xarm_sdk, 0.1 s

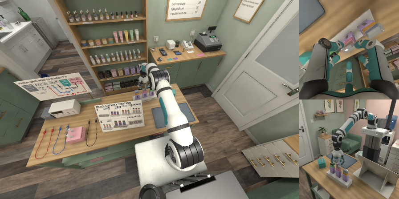R 775 36 222, 1 0 -100, 100 6 1, 54, tips 0 -35 146, 34 -11 146, 20 29 146, -20 29 146, -34 -11 146. Base. Head -14 53. Camera 17 169 1002, 58 -15 -80, -25 -97 0
arm.set_servo_cartesian([774.8, 36.1, 222.4, 179.6, -0.1, 93.4])
arm.set_gripper_position(293)
arm.move_thumb(0.0, -35.4, 146.2)
arm.move_index(34.5, -10.9, 146.3)
arm.move_middle(20.4, 28.7, 146.1)
arm.move_ring(-20.5, 28.6, 146.4)
arm.move_little(-34.3, -10.9, 146.2)
base.move(0.0, 0.0, 0.0)
head.move(-14.3, 52.7)

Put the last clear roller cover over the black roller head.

arm.set_servo_cartesian([769.6, 30.9, 223.0, 179.7, -0.1, 93.4])
arm.set_gripper_position(292)
arm.move_thumb(0.0, -35.7, 146.3)
arm.move_index(34.5, -10.7, 146.4)
arm.move_middle(20.5, 28.7, 146.0)
arm.move_ring(-20.4, 28.3, 145.6)
arm.move_little(-34.2, -10.7, 146.3)
base.move(0.1, 0.0, 0.0)
